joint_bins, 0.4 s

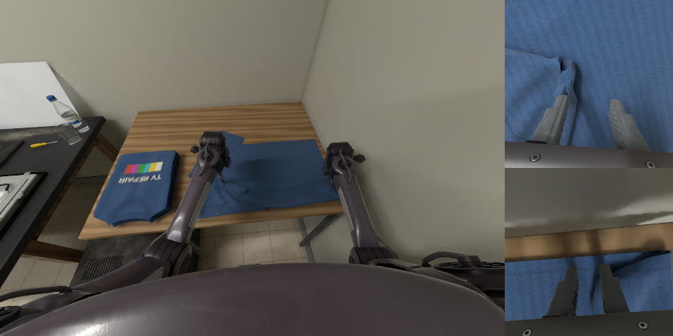R joints 10 16 4 85 6 -95 77, 503 -407 32, 1 -25 -97, -100 -1 -1, 22. L joints 22 -4 -20 81 12 -98 78, 562 87 77, 10 0 -100, 93 -34 9, 44. Torso joints 790. Base. Head -5 54. Camera 127 -8 691, 58 -5 -81, -9 -100 0

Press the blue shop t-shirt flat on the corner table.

128 126 120 131 127 127 128 51 128 128 128 128 128 128 128 101 128 137 129 120 128 128
